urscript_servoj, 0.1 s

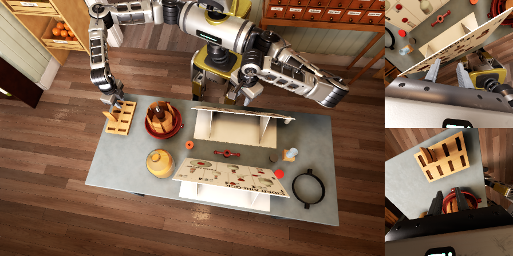R joints 103 52 -106 93 -82 83 -63, 477 -277 1029, -1 0 -100, -98 -22 1, 30. L joints 108 65 -71 131 120 -111 51, 279 235 1182, 0 1 -100, -38 -93 -1, 40. Torso joints 478. Base. Camera 716 323 1922, -30 -24 -92, -50 86 -7
servoj([1.7903, 0.9062, -1.8576, 1.6235, -1.4362, 1.4563, -1.1035]) # right
rq_move(186) # right
servoj([1.8793, 1.1309, -1.2382, 2.2866, 2.0957, -1.9302, 0.8847]) # left
rq_move(163) # left
set_torso([0.478])
set_base([0.000, 0.000, 0.0000])

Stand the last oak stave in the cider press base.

servoj([1.7451, 0.8982, -1.8540, 1.4710, -1.4490, 1.4353, -1.3135]) # right
set_base([0.000, 0.000, -0.0002])
